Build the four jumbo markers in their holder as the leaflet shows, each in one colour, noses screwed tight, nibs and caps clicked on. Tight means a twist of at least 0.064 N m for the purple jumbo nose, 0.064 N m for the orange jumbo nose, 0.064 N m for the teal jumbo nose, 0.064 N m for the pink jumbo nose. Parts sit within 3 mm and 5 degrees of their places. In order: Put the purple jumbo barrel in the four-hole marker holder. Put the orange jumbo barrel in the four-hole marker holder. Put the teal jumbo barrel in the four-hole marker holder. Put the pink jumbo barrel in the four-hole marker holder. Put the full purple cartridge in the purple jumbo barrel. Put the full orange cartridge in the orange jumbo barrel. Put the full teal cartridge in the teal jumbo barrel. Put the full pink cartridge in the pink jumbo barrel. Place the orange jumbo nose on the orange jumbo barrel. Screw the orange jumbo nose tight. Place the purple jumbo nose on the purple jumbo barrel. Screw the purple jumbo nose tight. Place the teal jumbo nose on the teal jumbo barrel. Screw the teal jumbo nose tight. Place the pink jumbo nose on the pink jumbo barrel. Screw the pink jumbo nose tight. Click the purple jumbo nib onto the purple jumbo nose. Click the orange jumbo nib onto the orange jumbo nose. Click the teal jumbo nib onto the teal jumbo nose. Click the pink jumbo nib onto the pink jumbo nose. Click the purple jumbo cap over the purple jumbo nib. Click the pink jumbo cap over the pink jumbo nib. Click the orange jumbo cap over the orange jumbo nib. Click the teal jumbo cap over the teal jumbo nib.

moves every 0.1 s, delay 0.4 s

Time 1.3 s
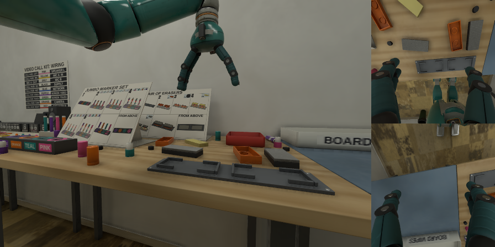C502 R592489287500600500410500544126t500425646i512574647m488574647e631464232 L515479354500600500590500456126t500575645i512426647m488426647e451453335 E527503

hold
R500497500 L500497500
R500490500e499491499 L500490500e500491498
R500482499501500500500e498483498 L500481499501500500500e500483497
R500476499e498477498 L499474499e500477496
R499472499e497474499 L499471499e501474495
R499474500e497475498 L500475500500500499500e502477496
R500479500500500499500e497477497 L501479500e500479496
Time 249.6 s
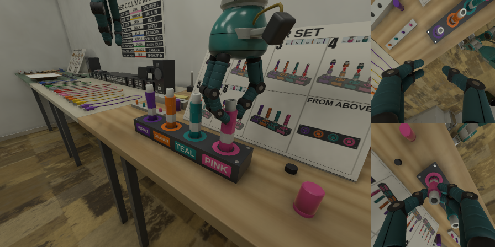C524 R521524314501600500405501470016t500483645i512516646m488516647e565444257 L458493351500600500520500402035t500527645i512474647m488474647e395443311 E540525

R506471500t500497500i500504500m500504500 L509532530503466501500t500493498i500505498m500505498
R515474497t500493500i500507500m500508500 L510532530503465501500t500499500i500502500m500502500
R526481494 L511532530503465502500t500495499i500505499m500505499
R538488490 L512533529504466502500t500502501i500499501m500498501e528509518
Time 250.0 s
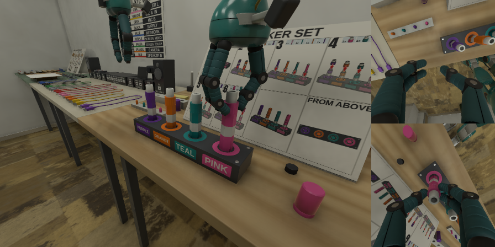C524 R522519314501600501405501470020t500481646i512518647m488518647e565442257 L462504362497600501559503419025t500522645i512480647m488480647e401443318 E540525

R548493488t500498500 L511534529505466501500e527509516
R553500488500500501500 L509535527505466501500
R552506490 L507536522504467501500
R543507492499500500500 L504529514504475500500i500499500
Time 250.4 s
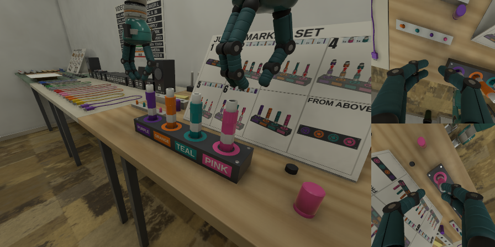C524 R530509313501600501405501470033t500475646i512525647m488525647e570436253 L466519376493600502592507460017t500518644i512483646m488484646e412447326 E540525

R533505494 L501520508503485500500
R522503495 L499512503502494500500
R513503497 L500507501
R506502499 L500503500500500500500
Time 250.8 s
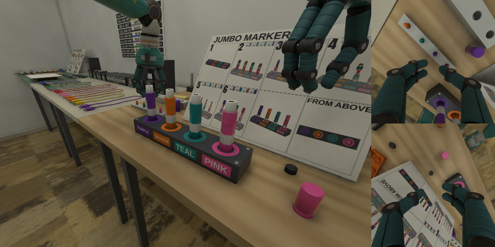C524 R552510308500600501405500470035t500473646i512526647m488526647e585436244 L469534386490599503599510509022t500520645i512482647m488481647e424453333 E540525

hold
R501500500
hold
hold
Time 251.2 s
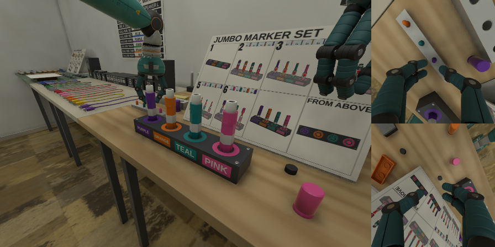C524 R561511306500600500405500470035t500473646i512526647m488526647e591437240 L469539388490599505598509518022t500520645i512481647m488481647e426456334 E540525

hold
L499509501
L498517502
L499516502
L500510501
L500505500
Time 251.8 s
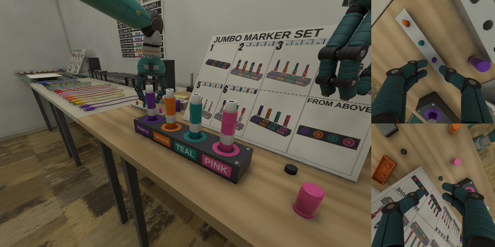C524 R561511306500600500405500470035t500473646i512526647m488526647e591437240 L469539388490599505598509518022t500520645i512481647m488481647e426456334 E540525

hold
hold
L500501500
hold
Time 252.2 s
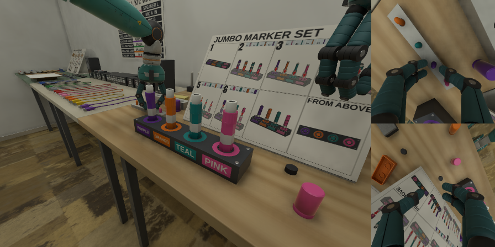C524 R561511306500600500405500470035t500473646i512526647m488526647e591437240 L469545388490599504598509518022t500520645i512481647m488481647e428459335 E540525

Lt500500501
hold
hold
L500500500500500500500
hold
L500500500t500501500
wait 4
Lt500495500i500505500m500505500
hold
Lt500495500i500505500m500505500
Lt500495500i500505500m500505500
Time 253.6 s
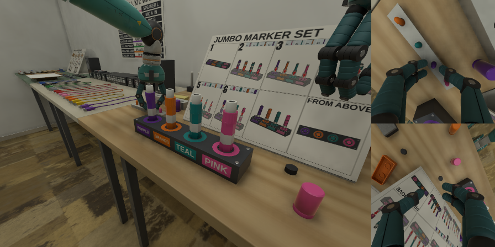C524 R561511306500600500405500470035t500473646i512526647m488526647e591437240 L469545388490599505598509518022t500520646i512481647m488481647e428459335 E540525

Lt500495500i500505500m500505500
Lt500495500i500505500m500505500
Lt500495500i500505500m500505500
Lt500499500i500501500m500505500
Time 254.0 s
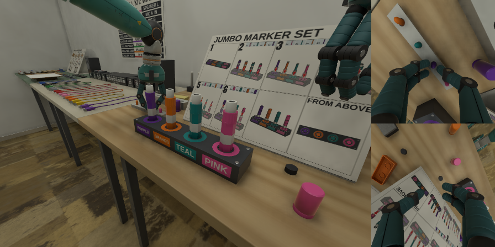C524 R561511306500600500405500470035t500473646i512526647m488526647e591437240 L469545388490599505598509518012t500515646i512486647m488486647e428459335 E540525

Lt500498499i500502499
Lt500495498i500505498m500502499
L500497500t500492496i500507497m500503497
L500492500t500491496i500509497m500504497
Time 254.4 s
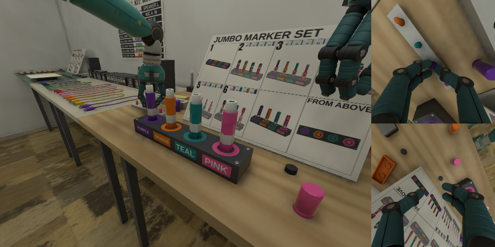C524 R561511306500600500405500470035t500473646i512526647m488526647e591437240 L469545388490599505598509518003t500511646i512489647m488491647e428459335 E540525

L501481497
L502467492i500510496
L504458484
L506458474t500495498i500509496m500500501
